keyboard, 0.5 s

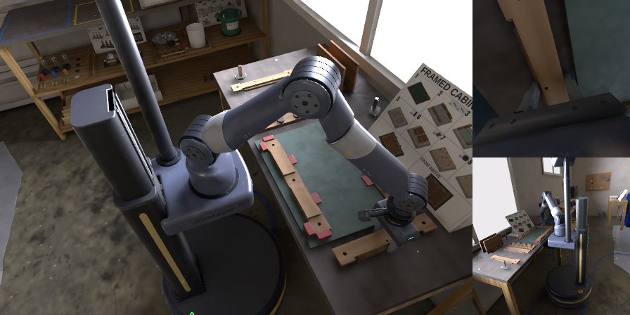R 330 834 413, 0 100 0, -32 0 95, 50. Base. Camera 846, -8 74 67, 99 10 0

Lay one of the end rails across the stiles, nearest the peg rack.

> a11 r65 w24 x10
